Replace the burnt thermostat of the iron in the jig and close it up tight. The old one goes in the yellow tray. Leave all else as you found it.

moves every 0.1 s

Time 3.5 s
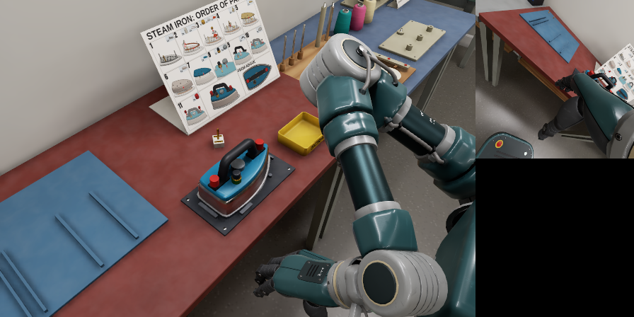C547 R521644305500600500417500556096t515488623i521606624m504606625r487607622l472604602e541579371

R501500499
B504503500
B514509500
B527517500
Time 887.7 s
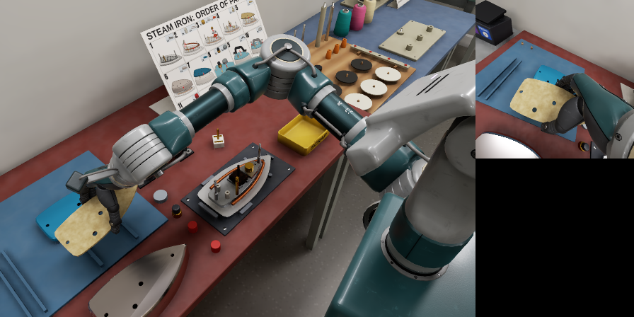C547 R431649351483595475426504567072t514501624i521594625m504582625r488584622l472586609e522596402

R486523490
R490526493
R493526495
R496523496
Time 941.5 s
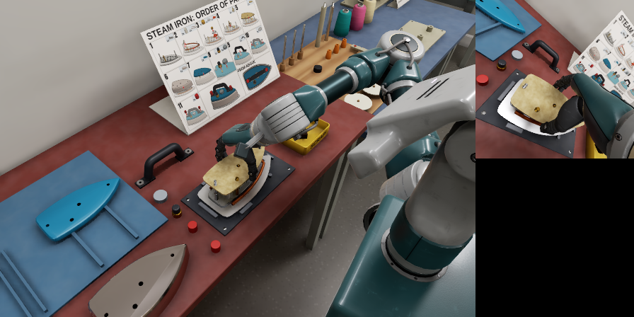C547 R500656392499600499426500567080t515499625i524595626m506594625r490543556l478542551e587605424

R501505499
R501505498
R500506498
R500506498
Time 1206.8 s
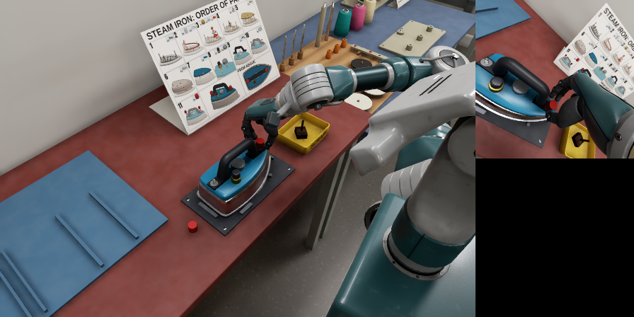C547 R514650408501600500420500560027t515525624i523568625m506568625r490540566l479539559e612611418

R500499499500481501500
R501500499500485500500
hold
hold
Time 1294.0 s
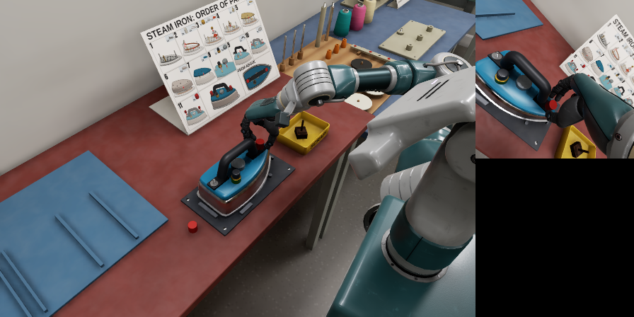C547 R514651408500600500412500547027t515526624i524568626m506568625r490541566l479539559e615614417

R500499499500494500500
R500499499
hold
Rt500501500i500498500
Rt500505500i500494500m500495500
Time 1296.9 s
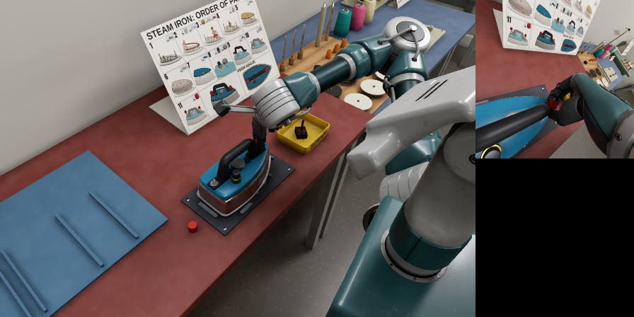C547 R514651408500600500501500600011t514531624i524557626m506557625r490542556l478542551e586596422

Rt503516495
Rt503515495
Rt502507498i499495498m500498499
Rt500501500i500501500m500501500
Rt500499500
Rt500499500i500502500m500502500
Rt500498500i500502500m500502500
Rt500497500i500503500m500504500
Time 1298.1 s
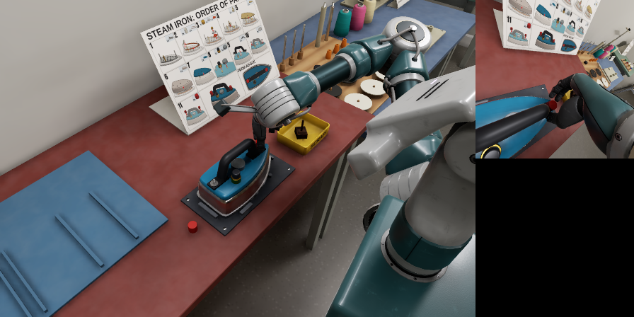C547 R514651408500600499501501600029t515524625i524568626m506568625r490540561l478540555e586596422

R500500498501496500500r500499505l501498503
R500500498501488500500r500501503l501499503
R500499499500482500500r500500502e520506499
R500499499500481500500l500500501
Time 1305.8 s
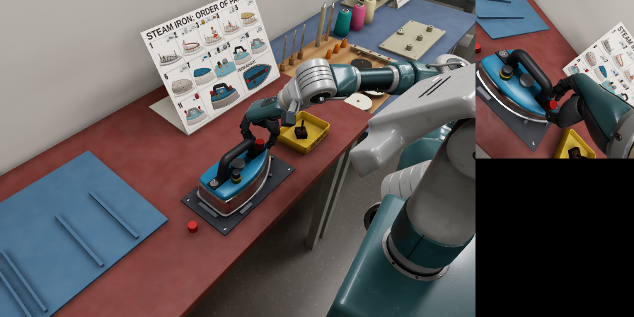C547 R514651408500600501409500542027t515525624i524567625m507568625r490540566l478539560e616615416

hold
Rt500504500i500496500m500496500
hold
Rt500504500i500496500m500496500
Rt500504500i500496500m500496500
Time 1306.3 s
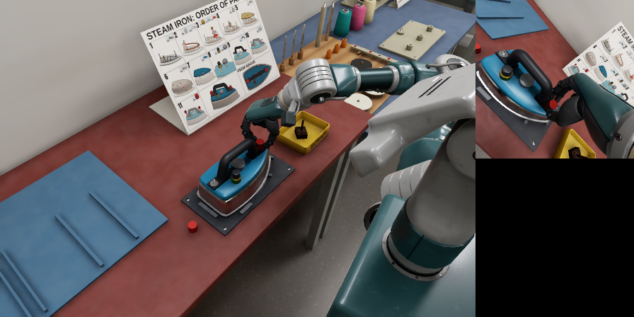C547 R514651408500600500409500543019t515529624i524563625m507564625r490540566l478539560e616615416

Rt500501500i500496500m500496500
Rt500499500i500496500m500496500
Ri500496500m500496500
Rt500502500i499500500m499500500
Rt501511497i499497498m499497498r500500499l501501499
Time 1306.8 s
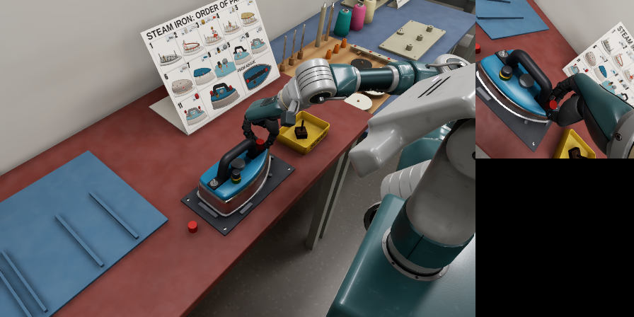C547 R514651408500600500410500543016t515528624i524559626m506560625r490540566l478539560e616615417

Rt502519494i499493497m499493496r500500497l501500497
Rt502522492i499489496m500490495l501500497
Rt501514496i499493498m500494497r500500497l501500497
R500499499500505500500r500500497l501500497
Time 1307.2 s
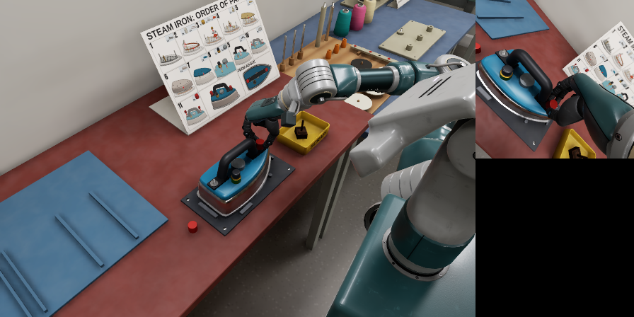C547 R514651408500600500410500543013t515532624i524559625m506559624r490540563l479539556e616615416

R500499499500512500500
R500499499500517500500m500494498r500500497l500500498
R500499499500519500500
R500499500500520500500r500501497l500501498
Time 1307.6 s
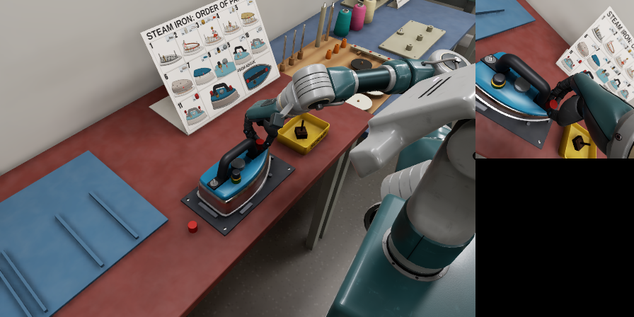C547 R514651408500600500421500562013t514531624i524558625m506560625r490540559l479539554e612612418

R500500500501519500500e486487504
R500499500501519500500t502515495m500493497
R500499500500519500500t502518494i498493497r500501499l500501499
R500500500500519499500t503520493i498492497m499492496
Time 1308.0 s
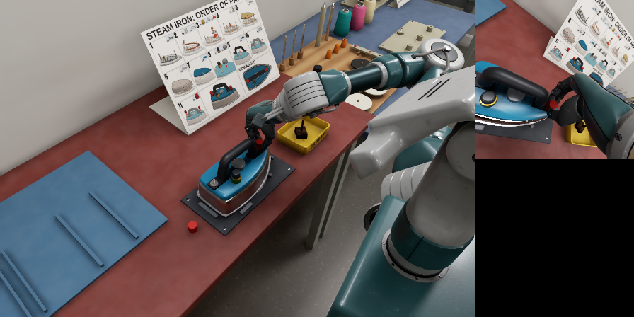C547 R514651408500600500442500582012t514531624i524558625m507559625r490541557l479540552e605606420

R501499500500519499500t503521493i498492497m499491496r499501499
R501499500500519500500r499501499l500501499
R501499500500520500500
R501499500500520499500
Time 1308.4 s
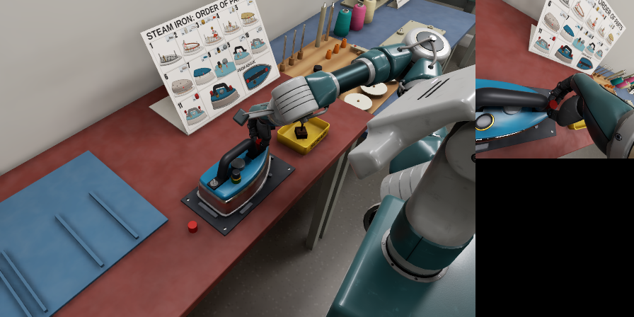C547 R514651408500600500468500595012t514531624i523558624m506558624r490542556l478542551e596601422

R501499500500519499500
R501499499501519499500
R501499499501519500500e481488500
R501499500500514500500
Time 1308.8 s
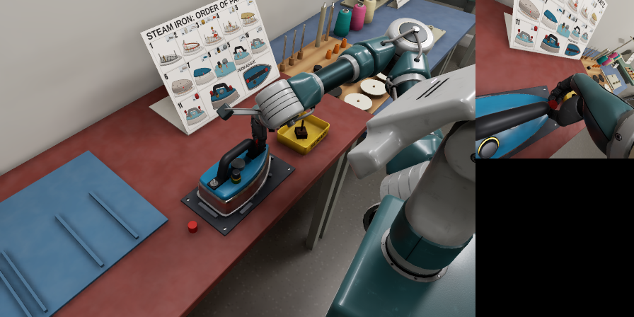C547 R514651408500600500496500600012t514531624i523558624m506558624r490542556l478542551e587596422

hold
R501499500500502499500
hold
R500499499500500500500
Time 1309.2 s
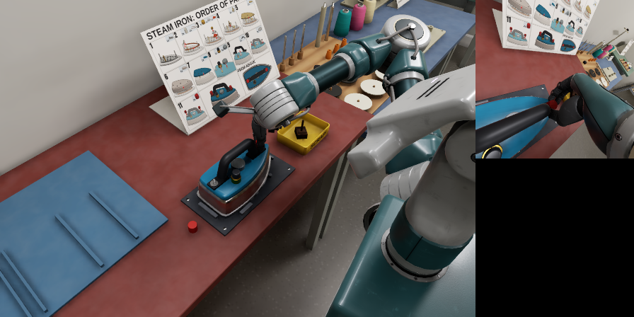C547 R514651408500600500502500600012t514531624i523558624m506558624r490542556l478542551e585595422

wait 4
R500499499500500500500
hold
hold
Rt504522492m500493497r500501499
Rt503514495i499495498m500495498r500501500
Rt501503499i500499499m500499499r500500501
Rt500499500i500501500m500501500r500499500
Rt500499500i500501500m500501500
Rt500499500i500502500m500502500
R500500498t500498500i500503500m500503500
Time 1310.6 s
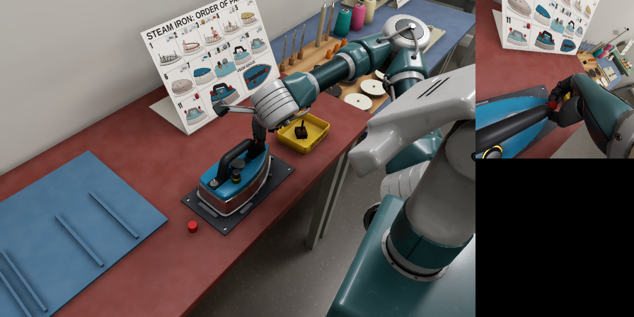C547 R514651408500600500502500600017t513528624i523560624m506561624r490542556l478542551e585595422

Rt501496500i500506500m500506500r500499502l500499501
Ri500506501m500506501r500499504l500499503
Rt502499500i500505501l501497504
Rr500499506l501499505
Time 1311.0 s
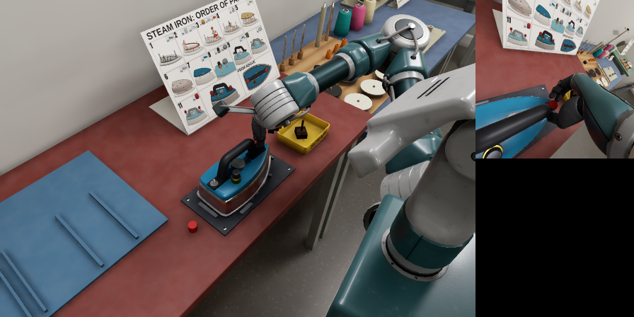C547 R514651408500600500502500600027t514525624i523567625m506567625r490541560l479539554e585595422

R501499499500498500500
R501499499500490499500r500500504l500499503
R501499499500483499500r500500502l500500502
R501499499500481500500r500500502l500500502
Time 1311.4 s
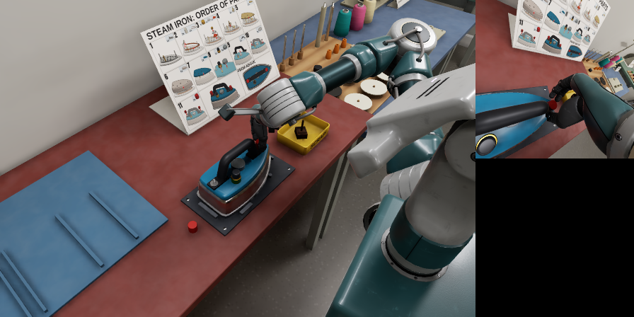C547 R514651408501600500485500599027t515526624i523567625m506567625r490540565l479539558e589597422

R500499498500481501500
R499499498500481501500l500500501
R500499499500481500500i500501500
R500499499500481500500
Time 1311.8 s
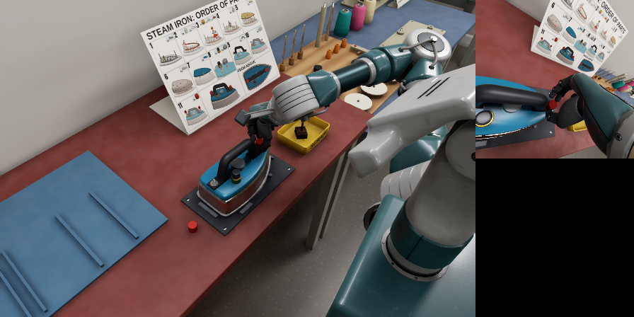C547 R514651408501600500457500590027t515526624i523568625m506567625r490540566l479539559e598602422

R500500498500481500500
R500500498500481500500
R500499498500482501500
R500499499500482501500
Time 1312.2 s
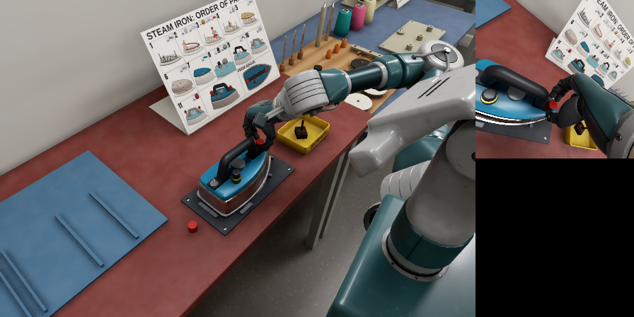C547 R514651408500600500434500575027t515526624i523568625m506567625r490540566l479539559e606608420

R500500499500481500500
R500500499500481500500
R500499498500481500500
R500499498500481501500
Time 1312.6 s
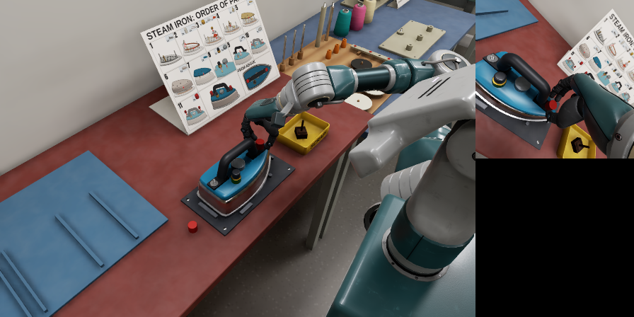C547 R513651408501600500415500553027t515526624i523568625m506567625r490540566l479539559e613613418

R500499498500483501500
R500500498500491500500
hold
hold
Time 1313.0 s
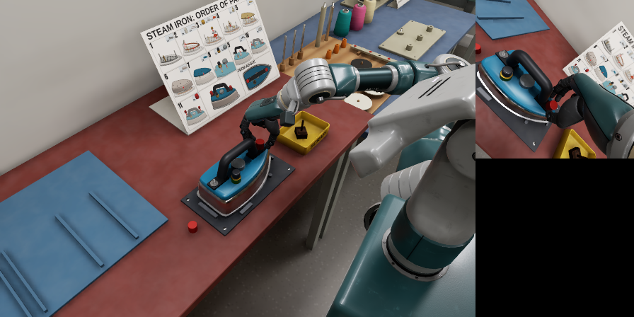C547 R513651408500600500410500543027t515526624i523568625m506567625r490540566l479539559e615614417

hold
R501499499t500503500i500496500m500496500
Rt500504500i500495500m500495500
Rt500504500i500495500m500495500
Rt500504500i500495500m500495500
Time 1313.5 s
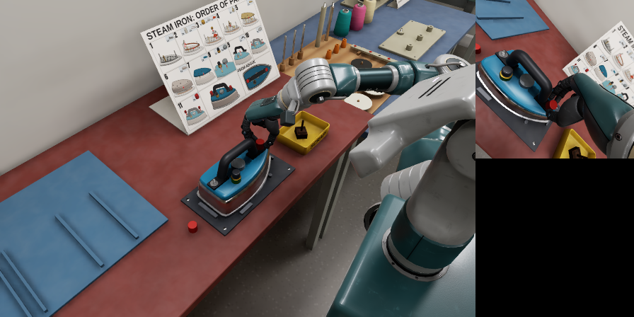C547 R514651408500600500410500543019t515529624i523563625m506563625r490540566l479539559e616615417

Rt500499500i500495500m500495500
Ri500495500m500495500
Rt500501500i500498500m500499500
Rt501511497i499496498m500496497r500500499l500500499
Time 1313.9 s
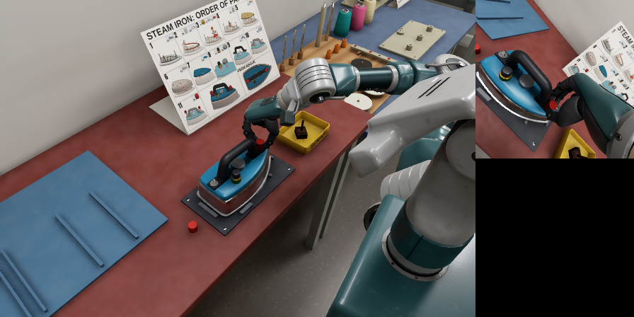C547 R513651408500600500410500543016t515528624i524559626m506559626r490540566l479539559e615615417

Rt502519495i499492497m500492496r500500497l501500497
Rt502523493i498489496m500489495
R500499498500502500500r500500497l501501497
R499499498500509500500i498488496m499489495r500500497
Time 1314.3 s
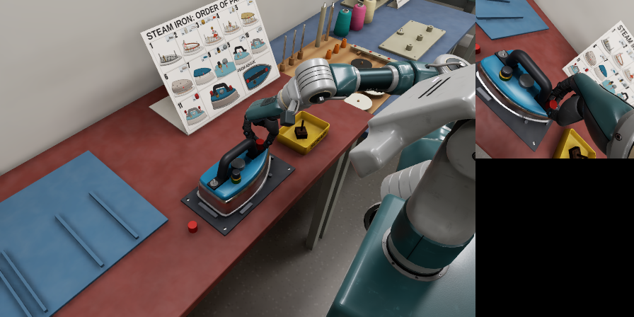C547 R514651408500600500410500544012t515531624i524559625m507558625r490540563l479539556e615615417

R500499499500516500500r500500497l500500498
R500499499500519500500i498489496r500500497l500500498
R500500499501519500500e489488504
R500500499501519500500t504522492r500501497l500501498
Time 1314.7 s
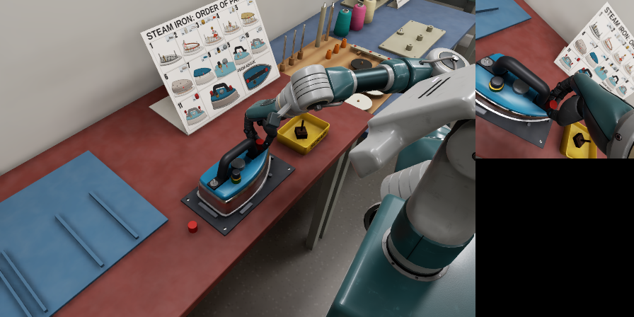C547 R514651408500600500424500565012t514531624i524558625m506558625r490540559l479540554e611611419

R501499499500519500500
R500499499500519500500
R500500499500519499500r500501499l500501499
R500500499500519499500
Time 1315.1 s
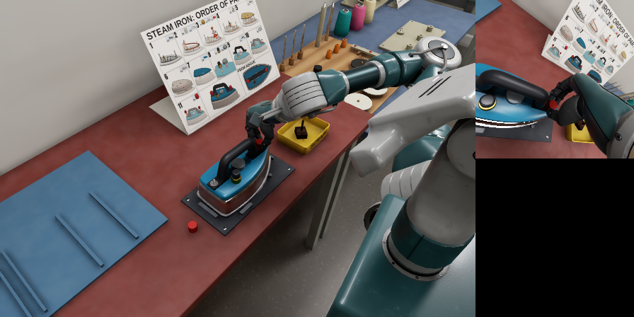C547 R514651408500600500446500584012t515531624i524558625m506558625r490541557l479541552e603605421

R501500499500519500500
R501500499500519500500r499501499
R500500499500519499500e480486502
R500500499500519499500
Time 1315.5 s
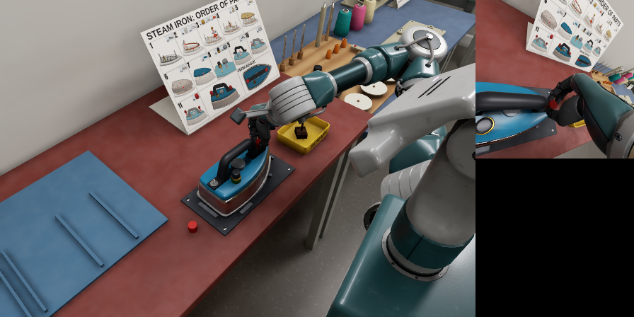C547 R514651408500600500472501596012t515531624i524558625m506558625r490542556l478542551e595600422

R500499499501519500500
R500500499501519500500
R500500499500517500500
R500499499500510500500
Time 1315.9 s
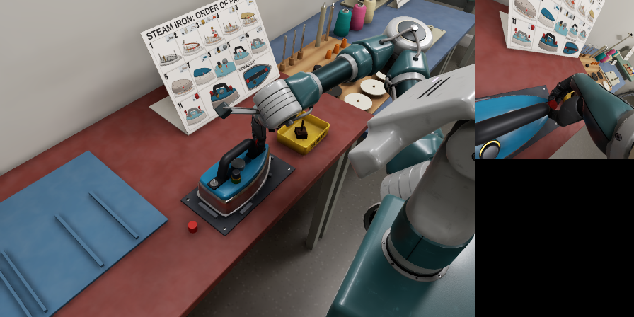C547 R514651408500600500499500600012t514531624i524558625m506558625r490542556l478542551e586596422

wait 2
Rt503515495i499493497m500493497
Rt501504499i500498499m500498499
Rt500499500i500501500m500501500
Rt500499500i500502500m500501500
Rt500499500i499502500m500502500
Rt500498500i500503500m500503500
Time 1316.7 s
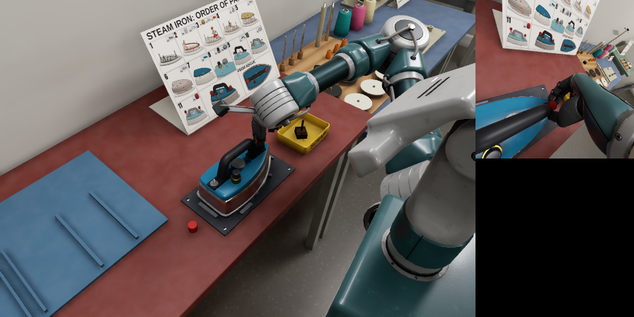C547 R514651408500600500502500600017t514528624i524560625m506560625r490542556l478542551e585596422

Rt501495500i500508500m500508500r500499502l500499502
Rr501497503l500498504
Rt501498500r500498506l500499504
Rt501500500r500499506l501499505
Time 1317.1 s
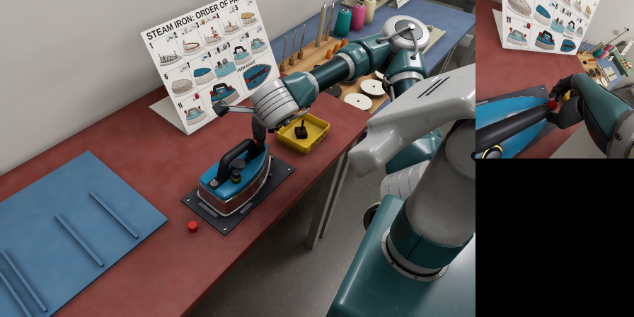C547 R514651408500600500502500600029t514524624i524567625m506567625r490539560l478540555e585596422

R500500498500498500500r500500505l501499504
R500500498500491500500t500501500r500501503
R501500498500484500500r500501502
R501499499500481500500l500500501
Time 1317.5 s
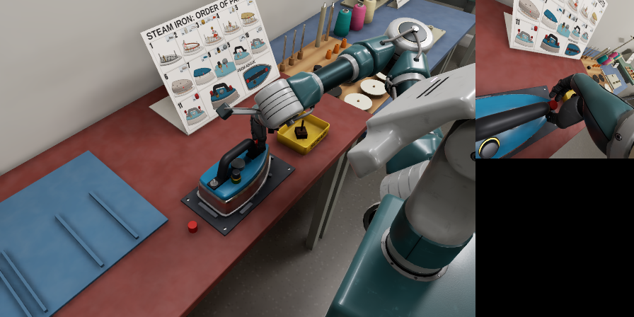C547 R514651408500600500489500599028t515525624i524568625m506568625r490540565l479539559e589598422

R500499499500481500500t500501500
R500499499500481500500
R500499499500481500500
R500499498500481500500
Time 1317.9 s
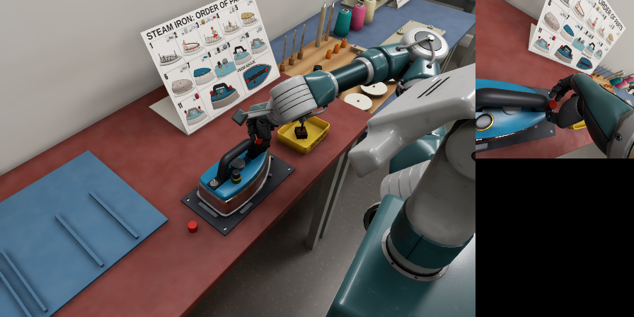C547 R514651408501600500461500592027t515525624i524568625m506568625r490540566l478539560e598602422

R500500498500481501500
R500500498500481501500
R500499499500481500500
R499499499500481500500
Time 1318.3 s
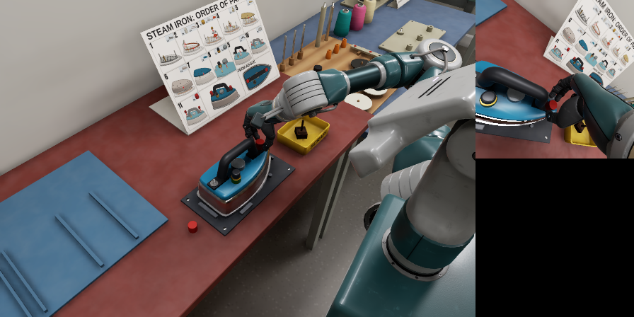C547 R514651408501600500437500577027t515526624i524568625m506568625r490540566l478539560e606608420

R499500498500481500500
R500500498500481500500
R501500499500481501500
R500499499500481501500
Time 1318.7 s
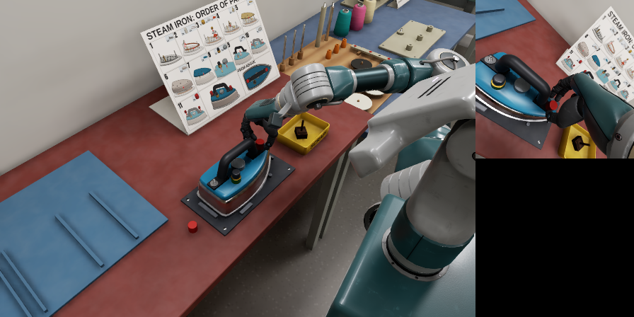C547 R513651408501600500417500556027t515526624i524568625m506568625r490540566l478539560e613613418

R500499498500483500500
R500500498500491500500
R500500499
hold
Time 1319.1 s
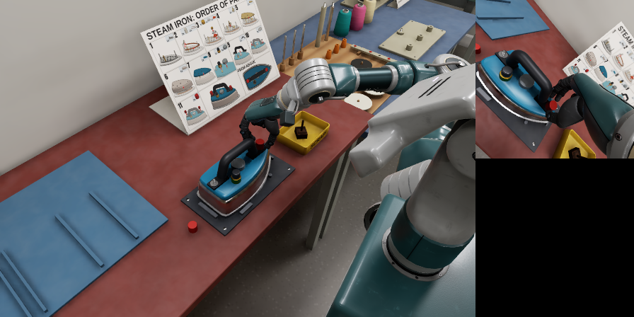C547 R513651408500600500410500543027t515526624i524568625m506568625r490540566l478539560e615614417

R500499499500500500500
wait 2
Rt500504500i500497500m500496500
Rt500505500i500496500m500495500
Ri500496500m500495500
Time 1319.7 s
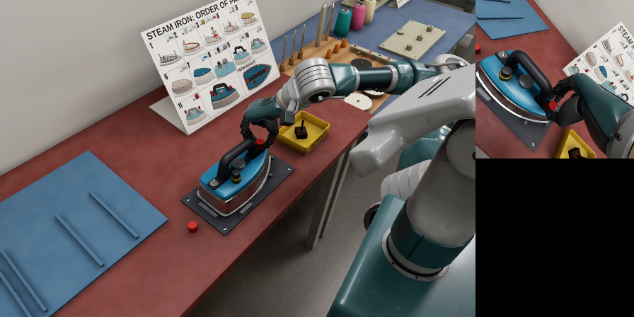C547 R513651408500600500409500542021t515528624i524564625m506564626r490540566l478539560e615614417

Rt500499500i500496500m500494500
Ri500496500m500495500
Ri500496500m500494500
Ri500496500m500494500
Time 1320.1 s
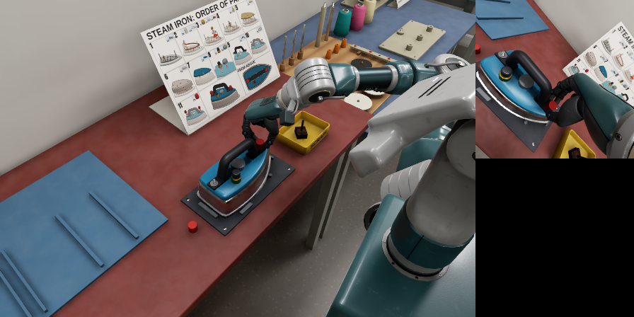C547 R513651408500600500409500543017t515527624i524560625m506558626r490540566l478539560e615614417

R501500498i500496500m500499499
R501500498500502500500i500495500m500500499
R501500498500509500500i500495500
R500500498500516500500t500504500i499499500m500498500
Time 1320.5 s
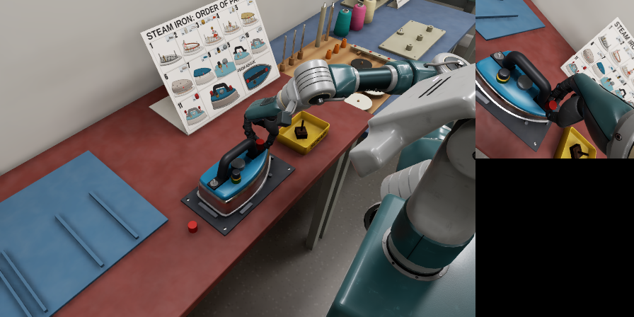C547 R513651408500600500414500551015t515527624i525556626m506558625r490540566l478539560e615614417

R500500499500519500500t501513497i498495498m500494498r500500498l501500498e490490503
R500500499500519500500t502521494i497492496m500490495r500500497
R500499499500519500500m499490495r500500497l501501497
R500499499500519500500t503516495i499494497r500500497
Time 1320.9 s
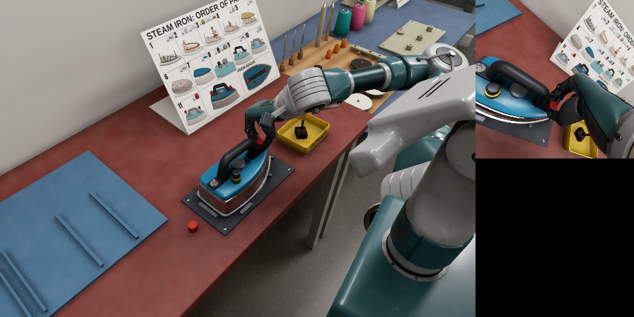C547 R513651408500600499432500573010t513530624i523554625m506557626r490540563l479540557e609609419

R501499499501519499500i499494498r500500497l501500498
R501499499501519499500r500500497l500500498
R500499499500519500500t504517495i498493498m500489495r500500497l500500498
R501499499500520500500t505519494i498492497m500488494l500500498
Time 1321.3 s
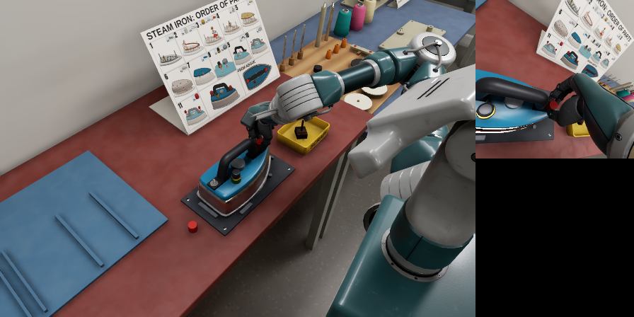C547 R513651408500600500455500589010t513531624i524554625m506557626r490540559l479540554e601604421

R501499499500520500500t506522492i498491496m500487493r500501497l500501498
R501499499500518499500i498490496m500486493l500501498e483487502
R501499499500512500500i498491496l500501498
R500499499500508500500r499501499
